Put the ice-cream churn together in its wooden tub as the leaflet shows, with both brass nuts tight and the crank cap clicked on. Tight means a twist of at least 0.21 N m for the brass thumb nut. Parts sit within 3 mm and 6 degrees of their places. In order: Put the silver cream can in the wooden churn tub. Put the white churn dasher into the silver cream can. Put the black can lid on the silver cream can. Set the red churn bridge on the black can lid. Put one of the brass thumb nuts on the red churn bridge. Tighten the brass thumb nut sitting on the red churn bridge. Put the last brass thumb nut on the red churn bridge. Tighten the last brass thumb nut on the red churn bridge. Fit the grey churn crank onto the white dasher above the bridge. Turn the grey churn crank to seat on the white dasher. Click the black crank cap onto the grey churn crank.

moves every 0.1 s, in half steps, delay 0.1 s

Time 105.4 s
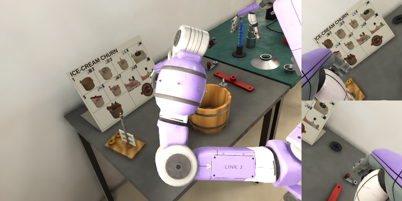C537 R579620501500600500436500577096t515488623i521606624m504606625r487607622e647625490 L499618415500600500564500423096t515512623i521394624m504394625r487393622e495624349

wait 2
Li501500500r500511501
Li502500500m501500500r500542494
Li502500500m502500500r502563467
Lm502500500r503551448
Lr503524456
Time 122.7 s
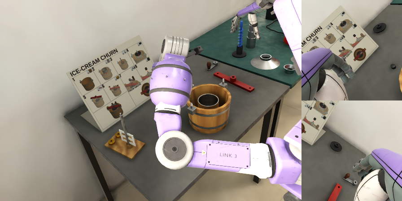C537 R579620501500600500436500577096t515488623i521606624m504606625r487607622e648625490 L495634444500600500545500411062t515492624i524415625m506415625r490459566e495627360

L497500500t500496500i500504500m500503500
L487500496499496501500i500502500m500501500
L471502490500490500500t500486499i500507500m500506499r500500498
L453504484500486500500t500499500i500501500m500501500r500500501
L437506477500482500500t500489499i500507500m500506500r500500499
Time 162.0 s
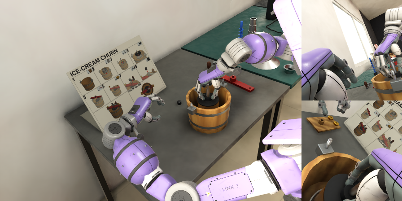C537 R533662457500600499404500526023t515528624i523566625m506566625r490543556e621635486 L484654434555567550476570433037t515479624i524428625m506428625r490460566e498662346

Rt502517495i499491498m500492498
R500502500t501506498i500497499m500497499
R499500501t500499500i500501500m500501500
Rt500499500
Rt500499500i499502500m500502500
R500500500t500498500i500502500m500503500
Rt500494500i500506500m500506500r500499502
Rt500489500i500509500m500509500r500499505
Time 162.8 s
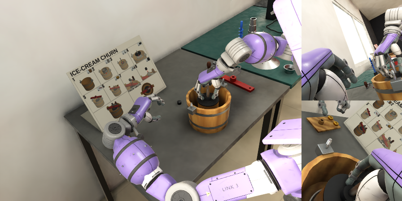C537 R533662457500600499404500526033t515523624i523571625m506572625r490543557e620634486 L484654434555567550476570433037t515479624i524428625m506428625r490460566e498662346

Rt500488500i500508500r500499505
Rt500493500r500499505
Rt500499500i501502500r500499505
Rr500499504
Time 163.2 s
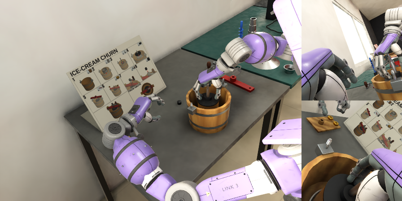C537 R533662457500600499404500526048t515514624i523577625m506577625r490541563e621634486 L484654434555567550476570433037t515479624i524428625m506428625r490460566e498662346

Rr500499503
R500496500t500498500i500503500m500504500
R500484500t500497500i500504500
R500468500
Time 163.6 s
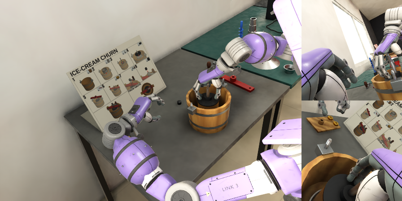C537 R533660457500600499404500526051t515514624i524580625m506580625r490540566e620634486 L484654434555567550476570433037t515479624i524428625m506428625r490460566e498662346

R500446500
R500432500
R499424499
R499428501
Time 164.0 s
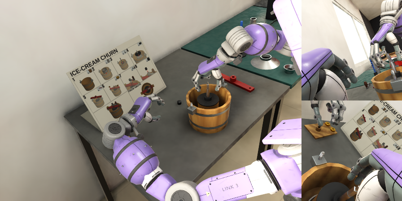C537 R533647457500600499404500526054t515513624i524581625m506581625r490540566e619626485 L484654434555567550476570433037t515479624i524428625m506428625r490460566e498662346

R506438511501506499500
R515448525501514499500
R526470537500524500500
R532492548500530500500
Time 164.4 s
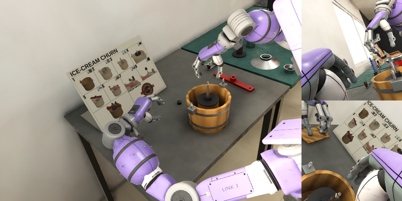C537 R536637461500600500406500535054t515513624i524581625m506581625r490540566e620620484 L484654434555567551476571433037t515479624i524428625m506428625r490460566e498662346

R535504554500532500500
R537506555500532500500
R537506555503532500500
R538508553501532499500
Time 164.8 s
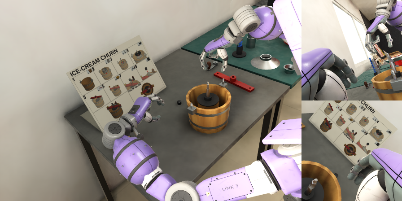C537 R544638473500600500418500557054t515513624i524581625m506581625r490540566e628620487 L484654434555567551476570433037t515479624i524428625m506428625r490460566e498662346

R536506552500532500500
R536504552500532500500
R537506555500532500500
R535508554500532500500
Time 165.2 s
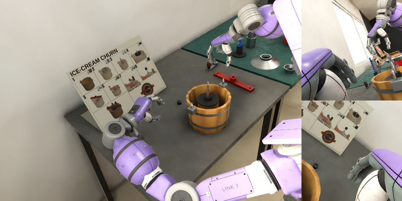C537 R552639484499600500433500575054t515513624i524581625m506581625r490540566e635621488 L484654434555567551476570433037t515479624i524428625m506428625r490460566e498662346

R535508554501532499500
R535506554501532499500
R536506552500532500500
R535508551500532500500e527492500
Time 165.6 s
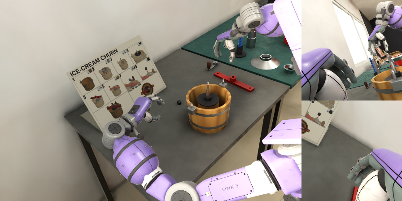C537 R560640496499600500453500588054t515513624i524581625m506581625r490540566e640622489 L484654434555567551476570433037t515479624i524428625m506428625r490460566e498662346

R535510554501532499500e528484499
R535512554501532499500e525490499
R530526547500530500500
R526542540500530500500
